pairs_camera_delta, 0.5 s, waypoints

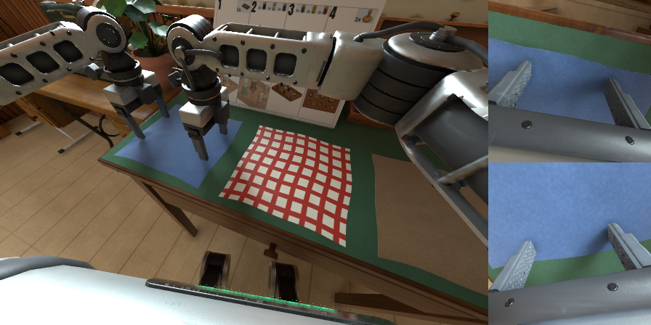R -76 -52 414, 1 62 78, 40 -72 57, 90. L -257 -111 461, 0 61 79, 40 -72 56, 90. Base. Head 8 52. Camera 1094, 0 -62 -79

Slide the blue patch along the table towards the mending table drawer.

R: position x=+0 y=+6 z=+9 rotation rx=-0.1 ry=-0.1 rz=+0.0 | L: position x=+0 y=+7 z=+9 rotation rx=-0.2 ry=+0.1 rz=+0.0 | base forward=+0 left=+0 turn_left=+0.0 | head pan=-0.1 tilt=+0.0
